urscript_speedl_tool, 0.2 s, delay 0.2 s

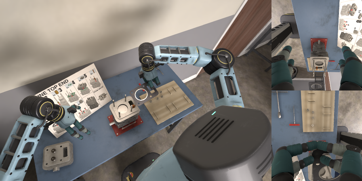R 113 622 450, 21 98 5, 48 -6 -87, 0, tips 19 -4 108, 19 6 107, -19 15 109, -19 -14 108. L -216 619 222, 27 95 15, -49 1 87, 112, tips 19 67 131, 19 -66 131, -19 -66 131, -19 66 131. Base. Camera 923, 5 84 54, 100 -6 0

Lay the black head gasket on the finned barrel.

speedl(in_tool([-0.160, -0.034, -0.026, -0.01, 0.01, 0.00]), a=5) # right
rq_move(255) # right
set_thumb([0.000, 0.000, 0.000]) # right
set_index([0.000, 0.000, 0.000]) # right
set_middle([0.000, 0.000, 0.000]) # right
set_ring([0.000, 0.000, 0.000]) # right
speedl(in_tool([0.002, 0.000, 0.000, 0.00, 0.00, 0.00]), a=5) # left
rq_move(1) # left
set_thumb([0.000, 0.000, 0.000]) # left
set_index([0.000, 0.000, 0.000]) # left
set_middle([0.000, 0.000, 0.000]) # left
set_ring([0.000, 0.000, 0.000]) # left
set_base([0.000, 0.000, 0.00])
